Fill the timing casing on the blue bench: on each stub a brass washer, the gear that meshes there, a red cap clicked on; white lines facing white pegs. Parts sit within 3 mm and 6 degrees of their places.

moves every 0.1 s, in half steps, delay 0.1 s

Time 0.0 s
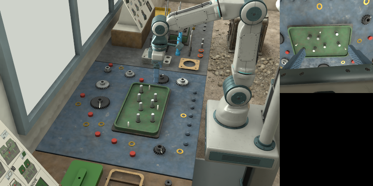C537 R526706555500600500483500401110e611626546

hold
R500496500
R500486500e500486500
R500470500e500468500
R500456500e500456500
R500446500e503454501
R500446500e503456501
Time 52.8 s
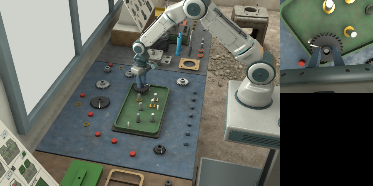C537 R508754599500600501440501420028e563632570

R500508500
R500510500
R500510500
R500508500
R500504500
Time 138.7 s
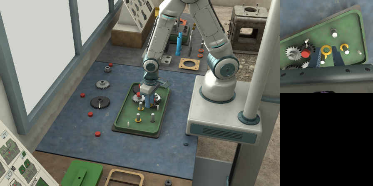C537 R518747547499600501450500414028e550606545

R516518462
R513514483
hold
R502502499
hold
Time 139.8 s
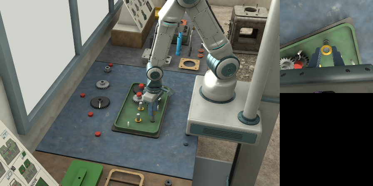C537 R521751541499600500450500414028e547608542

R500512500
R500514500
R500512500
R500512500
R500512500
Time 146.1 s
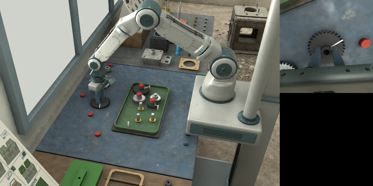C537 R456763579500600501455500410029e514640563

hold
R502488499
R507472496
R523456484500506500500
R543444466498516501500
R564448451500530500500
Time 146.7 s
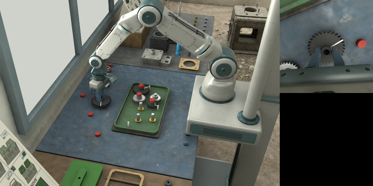C537 R460757576500600500451500413029e519633560

R575454442500540500500
R582462435500546500500
R583466437500548500500
R583470437500548500500
R583474437500548500500
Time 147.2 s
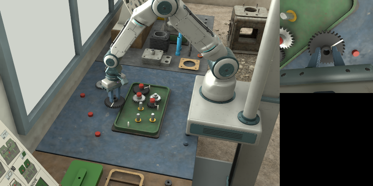C537 R480748560499600500422500438029e532618547

R584478434500548500500
R585482436499548498500
R578486440499544498500
R567492449499540498500
R550500462500532500500
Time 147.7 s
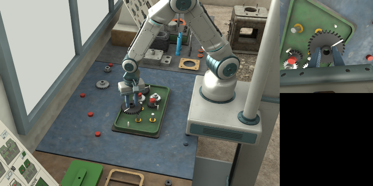C537 R499744544499600500404499474029e545610536

R535506476500522500500
R517506489500512500500
R507502496
hold
hold
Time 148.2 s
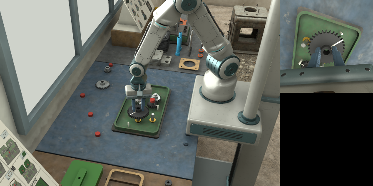C537 R504746541499600500401499484029e546610534

hold
R500498500
R500500500
R500504500
R501506502
R501508502
R502508499
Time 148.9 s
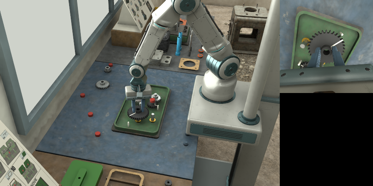C537 R504748541499600500401499484029e544611534

R502508499
R500508500
R501508502
R500508500
R500508500
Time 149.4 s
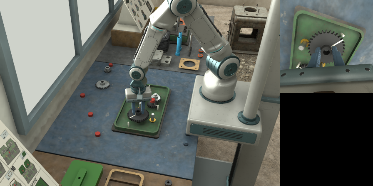C537 R504751541499600500401499484029e541613534

R500508500
R500508500
R500508500
R501508502
R501508502
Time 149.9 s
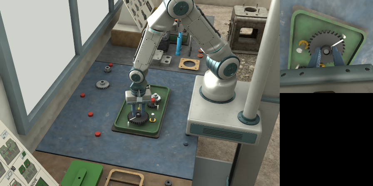C537 R504754541499600500401499484029e539615534

R500508500
R500508500
R500506500
R501502502
hold
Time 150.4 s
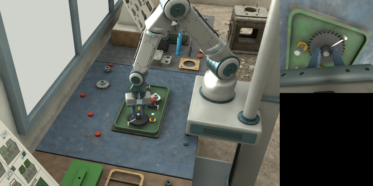C537 R504757541500600500401500484029e536616534

hold
R500502500500500500515
R500502500500500500512
hold
hold
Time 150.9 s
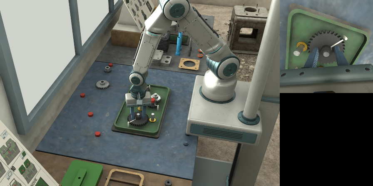C537 R504757541499600500401499484041e536617535

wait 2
R503482501
R501460502
R495436510
R484426524
R466432552500494500500
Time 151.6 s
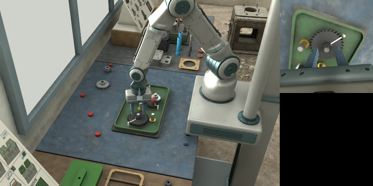C537 R503748542499600500401499484041e545610535

R452448574502488499500
R441470591502480499500
R438486594500474500500
R438500597500472500500
R438508597500472500500
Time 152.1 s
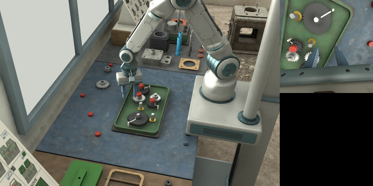C537 R491739562499600500405500469041e541611546

R438516594500472500500
R438520594500472500500
R438522594500472500500
R438526594500472500500
R440530593501470502500
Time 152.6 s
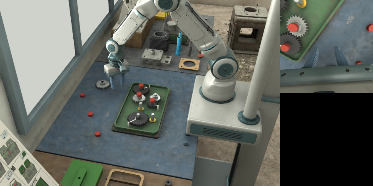C537 R475743587500600500415500447041e528622561

R442532592501472502500
R441534591501472502500
R443538590501472502500
R450540578500474500500
R459536563500476500500
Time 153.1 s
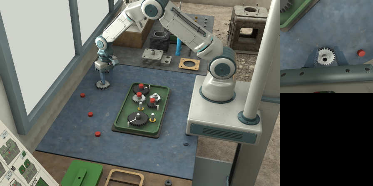C537 R461752610500600500431501427041e518638577

R471530541501482502500
R484524527501488502500
R491514512
R496504505
hold
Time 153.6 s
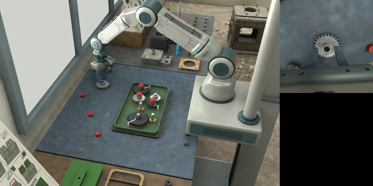C537 R456758618500600501440501420041e516645582

hold
hold
R500502500
R500506500
R500510500
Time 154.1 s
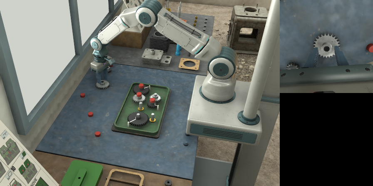C537 R456759618500600501440501420041e516646582

R500512500
R500512500
R500512500
R500512500
R500512500
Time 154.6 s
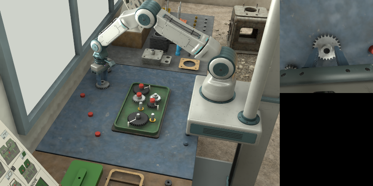C537 R456762618500600501440501420041e515647583

hold
hold
hold
R500500500498500501460
hold
R500500500500500500500
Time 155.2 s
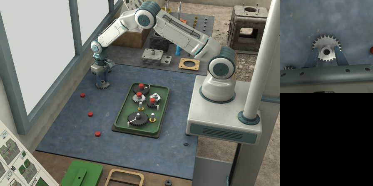C537 R456763618500600500440500420028e515648583

hold
R502498499
R505486497
R508468490
R525454473
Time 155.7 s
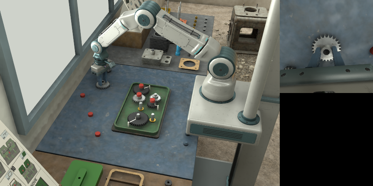C537 R457762618500600500440500420028e515646582

R543448452
R563452435
R570456426
R576464422
R575468420
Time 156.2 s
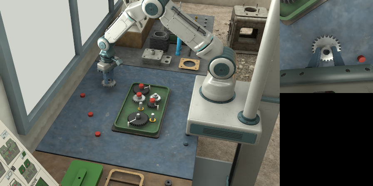C537 R469751604499600501440500420028e525627572

R577470419
R577474419
R579476418
R579480418
R579484418
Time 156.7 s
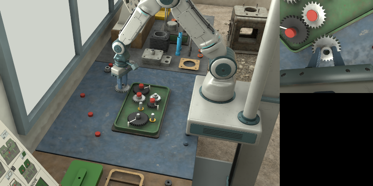C537 R488745583499600501440500420028e538613561

R577488419500498500500
R568494427
R558502438
R540512459499500498500
R525516475
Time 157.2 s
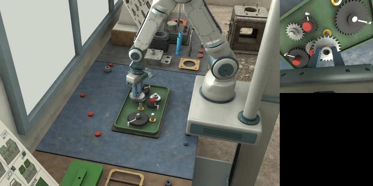C537 R505744564499600501441500419028e546607553

R510512489
hold
R502498499
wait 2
R500498500
R500502500
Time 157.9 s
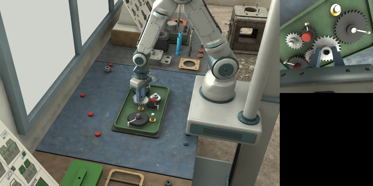C537 R507746562500600500441500420028e545608553

R500506500
R500508500
R500508500
R500508500
R501510502
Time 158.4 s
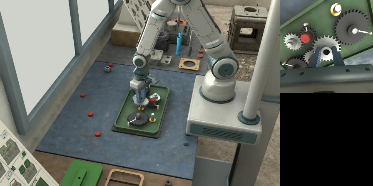C537 R507749562500600500441500420028e543610553

R501510502
R501510502
R500510500
R500510500
R500510500
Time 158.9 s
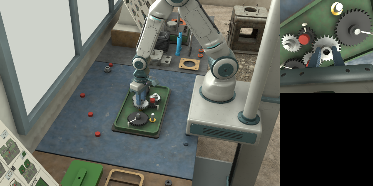C537 R507752562500600500441500420028e540612554

R500508500
R500508500
R500508500
R500510500
R500510500
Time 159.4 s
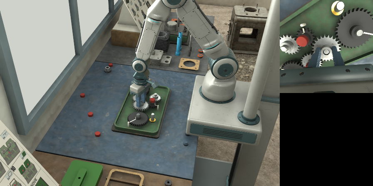C537 R507755562500600500441500419028e537613554

R501510502
R501508502
R500506500
hold
R500500500
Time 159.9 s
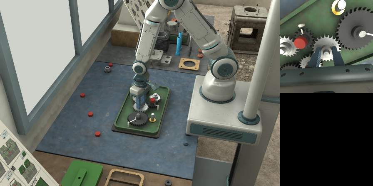C537 R507757562500600500441500420028e535615555

hold
hold
R500498500
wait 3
R500500500500500500515
R500500500500500500513
hold
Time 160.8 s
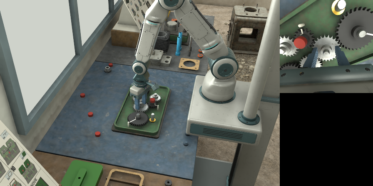C537 R507757562500600500441500420041e535615555

hold
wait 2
R500482500
R499462503
R494438513
R487428529
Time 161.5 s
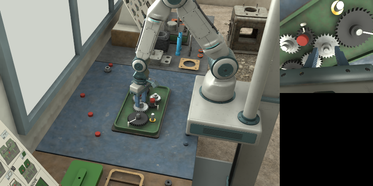C537 R507751563500600500441500420041e541611554

R471434556
R460450579
R448470595
R446484599
R447498601
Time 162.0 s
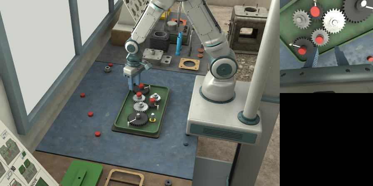C537 R497739583500600500441500419041e544609562

R445504602
R445510602
R447514601
R447518601
R446520599
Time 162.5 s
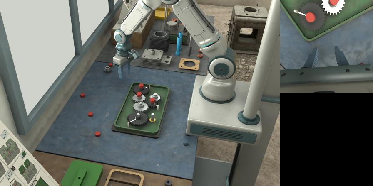C537 R484742609500600500441500419041e535619575

R446524599
R448526598
R448528598
R448530598
R448534595
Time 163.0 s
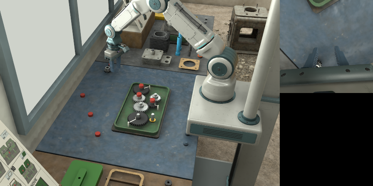C537 R471748634500600500441500419041e525636590

R450536594
R456536581
R464532567
R475528546
R484522531
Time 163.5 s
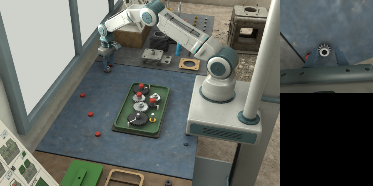C537 R461757653501600500441500419041e520656602

R492514514
hold
hold
hold
hold
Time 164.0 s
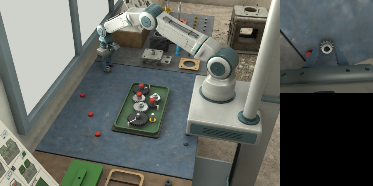C537 R460759655500600501441500419041e520659603

R499502498
R499506498
R498512501
R498512501
R500512500
R500512500
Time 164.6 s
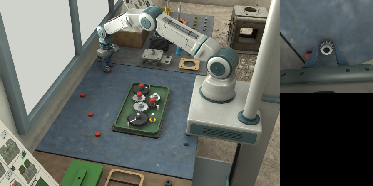C537 R460761655500600501441501419041e519661603

R500512500
R500510500
R500506500
hold
hold
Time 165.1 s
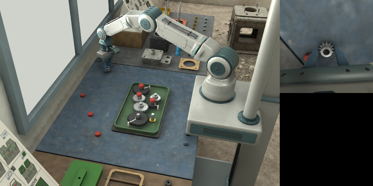C537 R460763655500600501441500419041e519662603

hold
R500498500500500500460
R500500500500500500460
R500500500500500500470
hold
R502496499
R504482495
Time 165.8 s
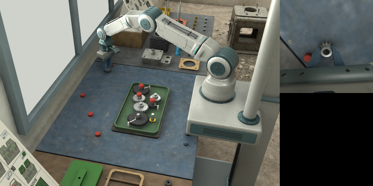C537 R460763655500600500441500419028e519662604

R508466486
R521456461500498500500
R534458437
R546462418500496500500
R550468410500496500500
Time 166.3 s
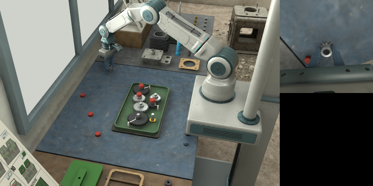C537 R466754643500600501442500419028e522645596

R551472407498494501500
R553476406
R553480406499496498500
R553482406499496498500
R553482406499494498500
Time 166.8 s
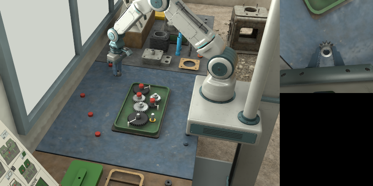C537 R479749619499600500445500416028e530627583

R554482405
R554484405500496500500
R553488406500494500500
R553488406
R553488406499496498500
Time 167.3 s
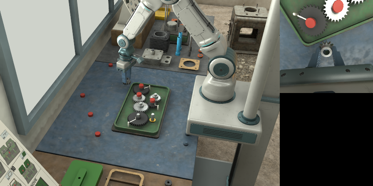C537 R492745595499600500449500414028e538615571

R553490404499496498500
R554492405500494500500
R554492405500494500500
R552492405500494500500
R552494405
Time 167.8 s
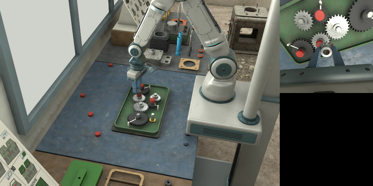C537 R505743571499600500453500412028e547607558

R554498405499496498500
R554500405499496498500
R549504408500494500500
R541508418
R532512433499496498500
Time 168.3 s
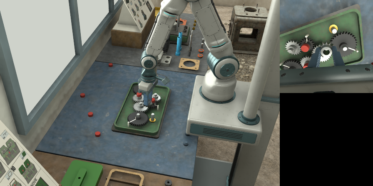C537 R517744548499600501456500410028e553604546

R525514456
R519514477
R509508492498498501500
hold
R501500502500500500500
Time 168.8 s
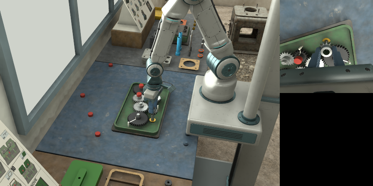C537 R521746541499600500458499409028e552605543

hold
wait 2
R500500500
R500504500500498500500
R500508500
R498510501
